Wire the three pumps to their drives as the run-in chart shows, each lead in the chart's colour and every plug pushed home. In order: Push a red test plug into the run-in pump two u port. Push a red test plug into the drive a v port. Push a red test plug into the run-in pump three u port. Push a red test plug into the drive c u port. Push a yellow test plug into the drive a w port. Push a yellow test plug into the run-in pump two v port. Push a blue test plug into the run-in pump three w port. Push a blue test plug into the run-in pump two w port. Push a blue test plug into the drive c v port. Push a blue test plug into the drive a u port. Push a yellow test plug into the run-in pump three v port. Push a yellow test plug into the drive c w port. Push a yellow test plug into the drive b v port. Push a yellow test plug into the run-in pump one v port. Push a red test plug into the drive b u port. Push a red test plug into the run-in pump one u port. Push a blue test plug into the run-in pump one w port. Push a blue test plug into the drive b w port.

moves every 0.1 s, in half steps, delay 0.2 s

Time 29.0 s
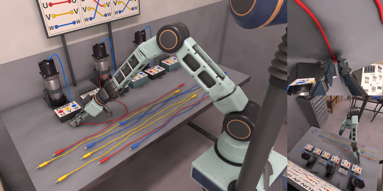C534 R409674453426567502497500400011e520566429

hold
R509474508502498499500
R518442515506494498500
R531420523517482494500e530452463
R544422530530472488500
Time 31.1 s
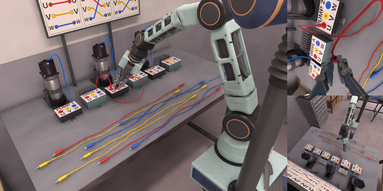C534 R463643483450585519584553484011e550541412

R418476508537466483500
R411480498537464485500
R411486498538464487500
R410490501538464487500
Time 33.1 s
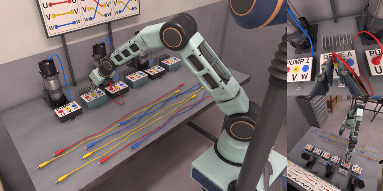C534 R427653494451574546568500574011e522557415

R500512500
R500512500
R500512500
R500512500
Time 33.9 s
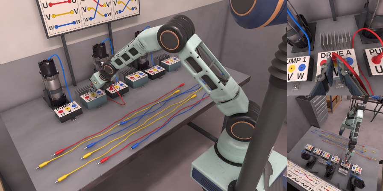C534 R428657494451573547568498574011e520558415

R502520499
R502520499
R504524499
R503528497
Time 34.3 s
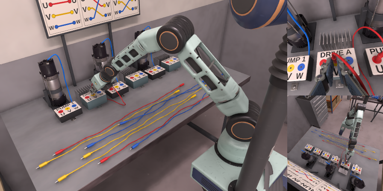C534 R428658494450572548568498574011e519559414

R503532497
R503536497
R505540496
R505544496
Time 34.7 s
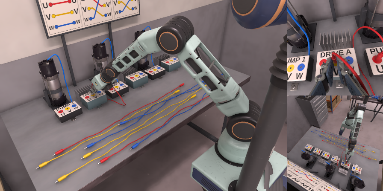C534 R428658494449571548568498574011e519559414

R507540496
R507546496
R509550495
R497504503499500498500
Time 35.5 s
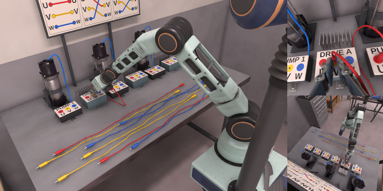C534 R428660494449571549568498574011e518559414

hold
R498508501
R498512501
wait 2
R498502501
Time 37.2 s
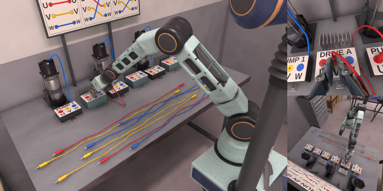C534 R428660494449571549568498573011e518559413

R503498497
R521492480
R537482460496502501500
R542464437484510501500
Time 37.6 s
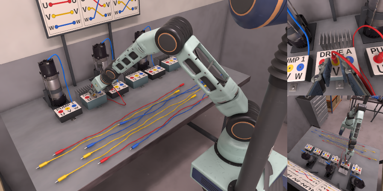C534 R428660494449571549568498573022e518559413

R537456428471520501503
R517460431462528500500
R497472442458530499500
R487480448454532501500
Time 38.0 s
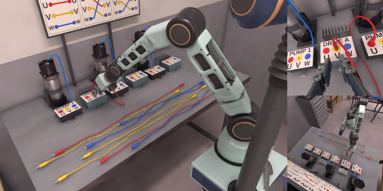C534 R436653482451575545573507568025e527550406

R488482447454532501500
R486486446454530501500
R485490448456530502500
R483496451456530502500
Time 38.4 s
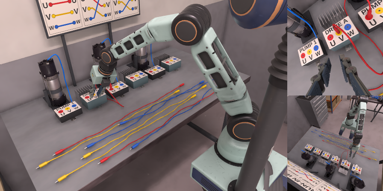C534 R435647470460587529586526543025e529549405

R483500449454530503500
R483506449454530503500
R481510449456530502500
R479514450456530502500
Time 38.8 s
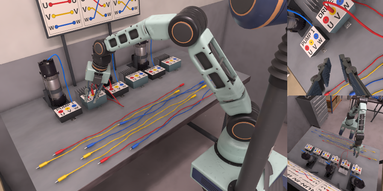C534 R431646458463592508592536512025e527551408

R478518455456530502500
R479522456456532502500
R480524454456530502500
R482524453456530502500
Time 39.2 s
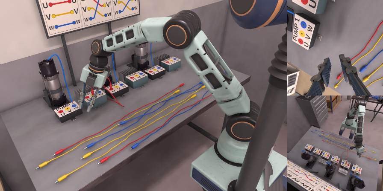C534 R427649448461591487591536479025e524554412

R481526456457530504500
R481528456457530504500
R481532456456530502500
R478536448456530502500
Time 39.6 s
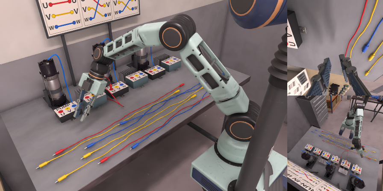C534 R423654438455583468582525448025e521558417

R478542442461528503500
R476542443473520503500
R479536450485510501500
R487520468
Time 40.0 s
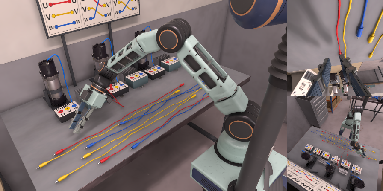C534 R418662426445570455567505426025e519562422

hold
hold
hold
R485504488500500500491
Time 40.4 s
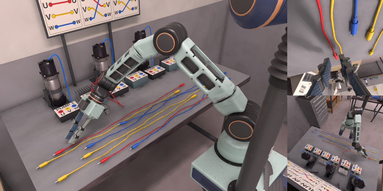C534 R415667419443567453564500423025e517565423

R471508476
R456518464
R454522463
R466524474
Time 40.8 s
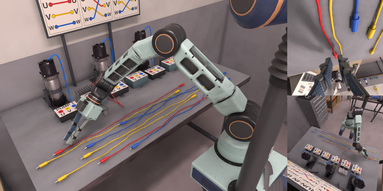C534 R412667417443567453564501423016e515566422

R483520487
R494510500
R497504503
R499502504
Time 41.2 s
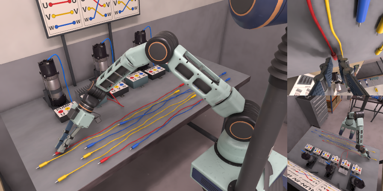C534 R405672411443567453564500423016e510571420

R499506503
R500510500
R500512500
hold
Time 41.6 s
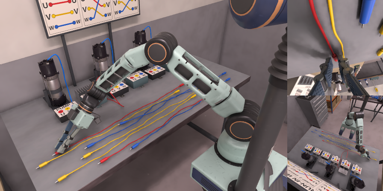C534 R404673412443567453564501423016e509572421

R500506500500498500500
R500506500500498500484
hold
hold
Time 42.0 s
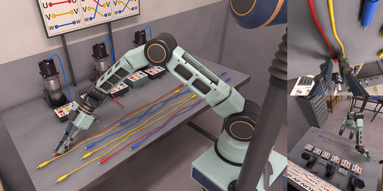C534 R404674412443567452564501423016e509573421

hold
hold
hold
hold
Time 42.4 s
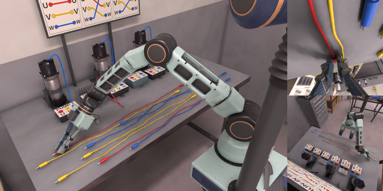C534 R404674411443566452565500424011e509573422

hold
R510474511
R522440522504500499500
R543414540512494498500
R561416555518486496500
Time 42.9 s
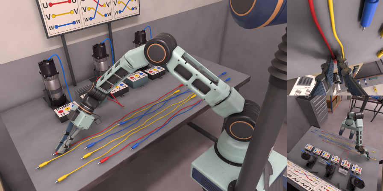C534 R405673412443567452564501424011e510572421

R580436574521484495500
R592462585523484494500e544460494
R598480590523482494500
R598488591525482494500
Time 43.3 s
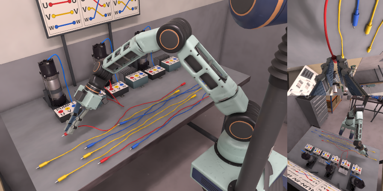C534 R417656424447573457570509429011e521559419

R599490593525482494500
R598490591525482494500
R601492593525482494500
R600492591526484495500
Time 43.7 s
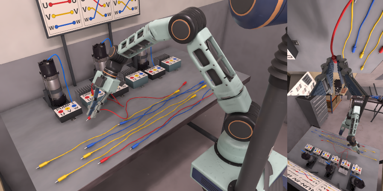C534 R438652443454582465578518440011e530553419

R600492591526484495500
R600490589525482494500
R600492589525482494500
R600492591525484494500
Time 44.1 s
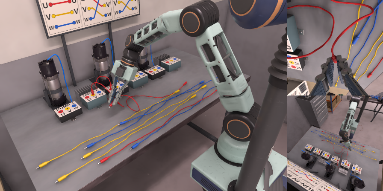C534 R460650463460588476585527455011e539548420

R600492589525484494500
R600492589526484495500
R601492588526484495500
R601492588525484494500
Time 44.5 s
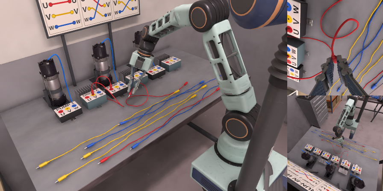C534 R481648482466593488591530472011e546546422

R601492588525484494500
R601494588526484495500
R601492586526484495500
R601492588528484495500
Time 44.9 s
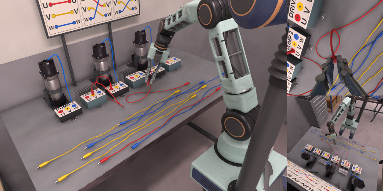C534 R503647502469595502594531489011e552545424

R601494586528484495500
R603496586526484495500e523508524
R603494588526484495500
R598494585526484495500
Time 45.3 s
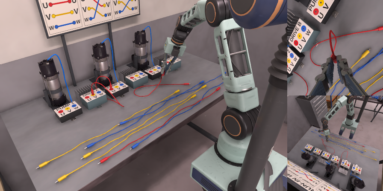C534 R525645520470594516595529507011e559545429

R597494588526484495500
R581492589526484495500
R512486578526484495500
R436478555526484495500
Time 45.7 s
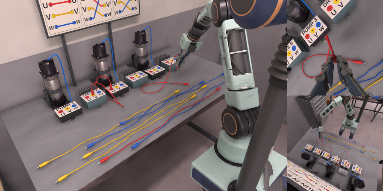C534 R547644539470591530594523524011e565549437

R384476526528484495500
R368480504526486495500
R365488501524486496500
R367502511525484498500
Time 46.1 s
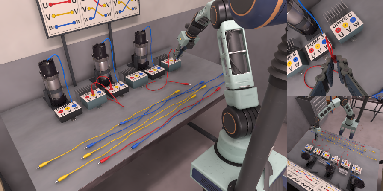C534 R539640552468585542591514539011e564551440

R391536528523484499500
R420568538520486497500
R456584527515492499500
R486578509
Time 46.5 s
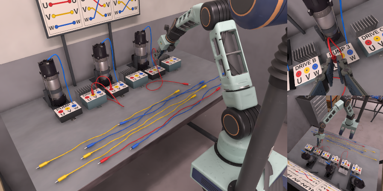C534 R513642555465577553586504551011e556553440

R500546500
R502518499
hold
hold
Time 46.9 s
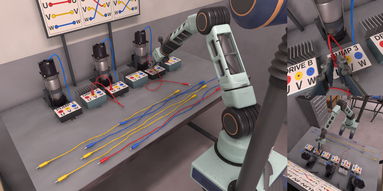C534 R507657559464574557584500554011e557559448

R497502499
R496504499
R495508497
R497510497502500499500
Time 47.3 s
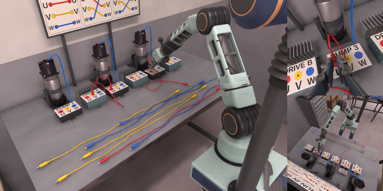C534 R507657559463574557584500554011e557559448

R499512498
R500512500
R500512500
R500510500
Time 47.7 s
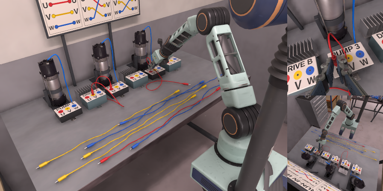C534 R506659558464574557584500554011e557560449

R500516500
R502520499
R502526499
R501530497
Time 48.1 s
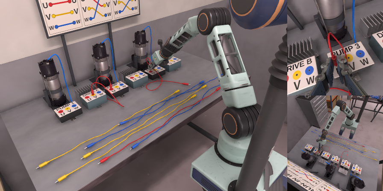C534 R506660558463573558584500554011e558560449

R501534497
R501540497
R503544497
R503548495
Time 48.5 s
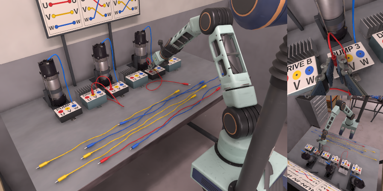C534 R506660558463571559584499554011e560560450

R499506504497500499500
hold
hold
hold
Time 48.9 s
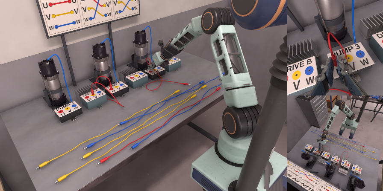C534 R506660558462571560584499554011e562560450

hold
hold
R497504499
R497506499
hold
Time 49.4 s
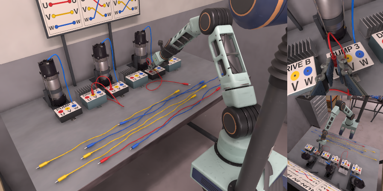C534 R506661559463572559584499554011e560560450

hold
R497506499
R497510499
R498514501
R499518498
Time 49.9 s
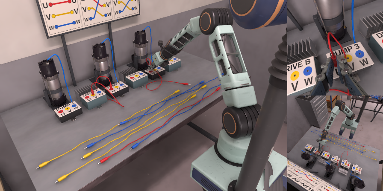C534 R506661559463571560584499554011e560560450

R499518498
R501520497
R501524496
R501528496
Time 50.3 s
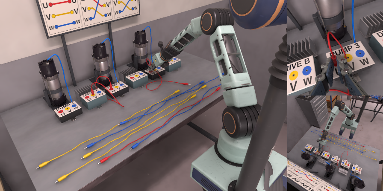C534 R506662559463571560584499554011e562561451

R501532496
R501536496
R502532493
R502536493
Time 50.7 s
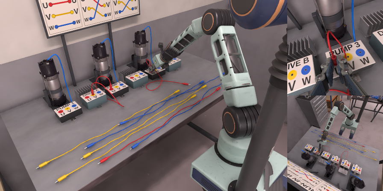C534 R506663558463570561584499554011e563562452

R502542493
R504546492
R499506503500500500500
hold
